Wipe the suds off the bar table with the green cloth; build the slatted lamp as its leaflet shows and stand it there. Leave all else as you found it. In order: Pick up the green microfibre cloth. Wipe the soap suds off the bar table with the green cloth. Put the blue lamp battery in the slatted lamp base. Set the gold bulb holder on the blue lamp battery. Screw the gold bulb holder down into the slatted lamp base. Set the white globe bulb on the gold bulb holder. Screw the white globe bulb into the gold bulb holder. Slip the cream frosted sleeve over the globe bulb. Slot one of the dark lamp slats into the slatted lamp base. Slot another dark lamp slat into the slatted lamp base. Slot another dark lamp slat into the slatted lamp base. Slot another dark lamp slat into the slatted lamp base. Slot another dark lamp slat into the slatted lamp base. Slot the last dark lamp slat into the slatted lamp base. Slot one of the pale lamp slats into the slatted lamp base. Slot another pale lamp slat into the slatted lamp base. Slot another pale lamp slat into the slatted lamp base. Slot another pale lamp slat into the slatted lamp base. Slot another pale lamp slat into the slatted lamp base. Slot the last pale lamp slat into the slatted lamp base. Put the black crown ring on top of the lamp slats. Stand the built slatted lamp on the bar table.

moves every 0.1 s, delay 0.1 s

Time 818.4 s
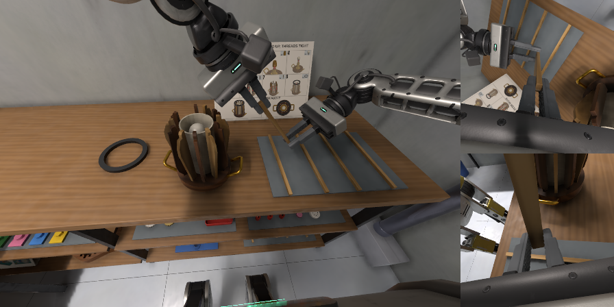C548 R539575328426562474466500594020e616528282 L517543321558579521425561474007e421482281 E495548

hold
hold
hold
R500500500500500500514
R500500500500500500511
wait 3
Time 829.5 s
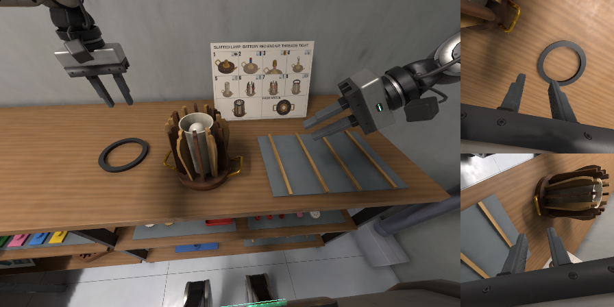C548 R544556318430571509430429509031e627527258 L421558344500600500402500480036e397499276 E495548

L459520502500512501500
L459520502500511500504
L460522501500510500500
L462525500500510500500
L466529501500509500500
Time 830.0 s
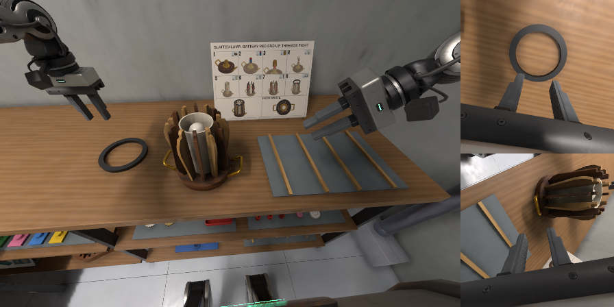C548 R544556318430571509430429509031e627527258 L401568344500600500400500499040e391506274 E495548

L469533501501507501500
L473536501501506501500
L477536501500505500500
L487532501500503500500
L497525501
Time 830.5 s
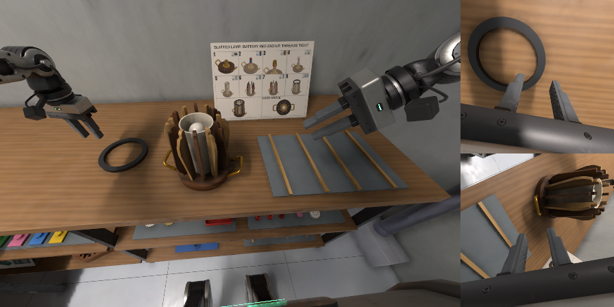C548 R544556318430571509430429509031e627527258 L386588345500600500401500511040e388517274 E495548

L501514501
hold
hold
hold
L499503501500500500503
L498508502500500500494
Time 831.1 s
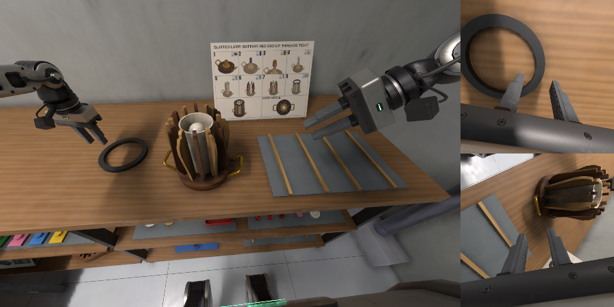C548 R544556318430571509430429509031e627527258 L386592345500600500401500511044e388519275 E495548

L498513503
L497516503500500500490
L497519502
L499518502
L500515501
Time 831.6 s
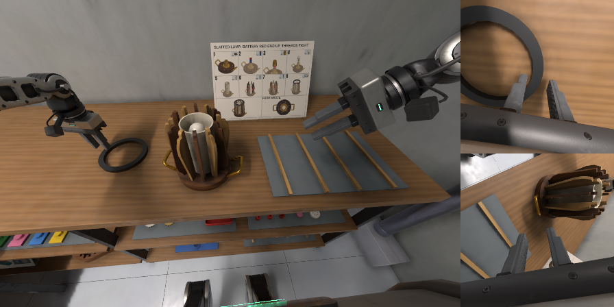C548 R544556318430571509430429509031e627527258 L385600346500600500401500511032e390523277 E495548

L500510500e502502503
L500505500
L500502500500500500503
hold
L500499500500500500495
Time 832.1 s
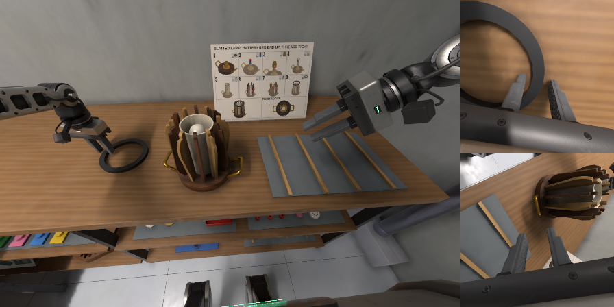C548 R544558318430571509430429509031e627527257 L385605347500600500401500511035e391526279 E495548

hold
hold
hold
L500500500500500500470
hold
hold
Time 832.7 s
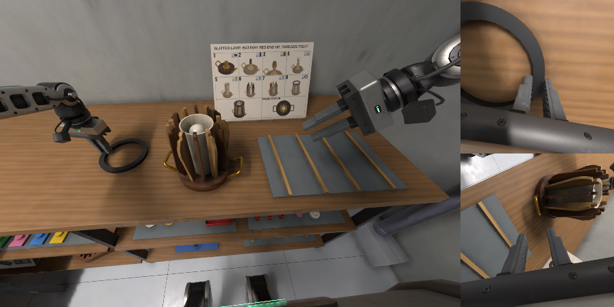C548 R544557318430571509430429509031e627527258 L385605347500600500401500512014e391526279 E495548

hold
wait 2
Re500506501 L500497500
L500493500
L500487500
L500483500
